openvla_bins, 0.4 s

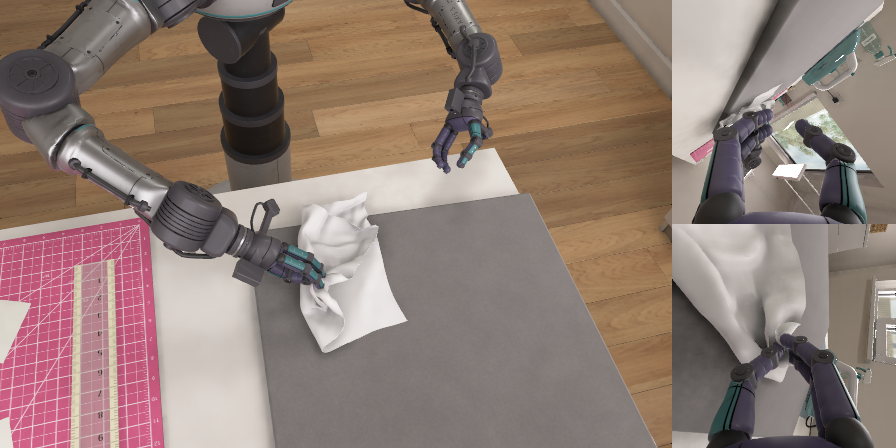R -25 67 695, 83 44 36, 53 -39 -75, 0, tips 0 -4 97, 8 2 98, -8 3 98. L 163 -86 791, -29 91 -30, 64 -5 -77, 18, tips 0 15 96, 8 -14 97, -8 -14 97. Camera 1510, 3 -58 -82

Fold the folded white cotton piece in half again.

125 129 127 120 145 108 0 128 128 128 128 128 128 128 128 128 128 128 128 128 128 128 55 128 128 128 128 128 128 128 128 128
